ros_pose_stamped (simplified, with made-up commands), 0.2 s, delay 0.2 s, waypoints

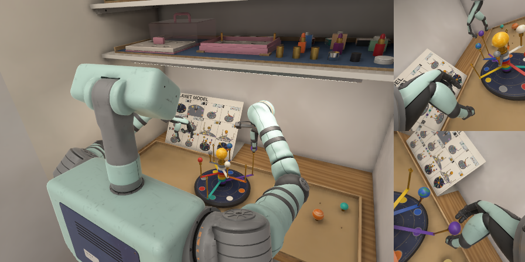R 606 -54 189, -13 -3 -99, 93 34 -13, 40, tips 12 13 104, 20 65 105, 6 65 105. L 531 236 196, -9 -15 -98, -87 50 0, 32, tips 13 -9 105, 13 -69 105, 5 -36 63. Base. Camera -220 -345 737, 72 50 -48, 54 -84 -6
right_pose: {position: {x: 0.6063, y: -0.0540, z: 0.1893}, orientation: {x: -0.573, y: -0.817, z: 0.047, w: 0.044}}
right_gripper: {position: 0.0401}
right_thumb: {thumb_x: 0.0125, thumb_y: 0.0128, thumb_z: 0.1044}
right_index: {index_x: 0.0197, index_y: 0.0655, index_z: 0.1053}
right_middle: {middle_x: 0.0056, middle_y: 0.0654, middle_z: 0.1055}
left_pose: {position: {x: 0.5308, y: 0.2361, z: 0.1956}, orientation: {x: 0.498, y: -0.863, z: 0.044, w: 0.075}}
left_gripper: {position: 0.0316}
left_thumb: {thumb_x: 0.0132, thumb_y: -0.0086, thumb_z: 0.1045}
left_index: {index_x: 0.0129, index_y: -0.0694, index_z: 0.1055}
left_middle: {middle_x: 0.0047, middle_y: -0.0362, middle_z: 0.0625}
base: {forward: 0.0000, left: 0.0000, turn_left: 0.000}

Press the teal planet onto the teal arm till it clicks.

right_pose: {position: {x: 0.6059, y: -0.0541, z: 0.1961}, orientation: {x: -0.573, y: -0.817, z: 0.047, w: 0.044}}
right_thumb: {thumb_x: 0.0126, thumb_y: 0.0129, thumb_z: 0.1045}
right_index: {index_x: 0.0196, index_y: 0.0654, index_z: 0.1053}
right_middle: {middle_x: 0.0055, middle_y: 0.0652, middle_z: 0.1051}
left_pose: {position: {x: 0.5308, y: 0.2354, z: 0.1957}, orientation: {x: 0.501, y: -0.861, z: 0.044, w: 0.075}}
left_gripper: {position: 0.0326}
left_thumb: {thumb_x: 0.0133, thumb_y: -0.0077, thumb_z: 0.1045}
left_index: {index_x: 0.0130, index_y: -0.0695, index_z: 0.1055}
left_middle: {middle_x: 0.0047, middle_y: -0.0362, middle_z: 0.0626}
base: {forward: 0.0001, left: 0.0002, turn_left: 0.000}
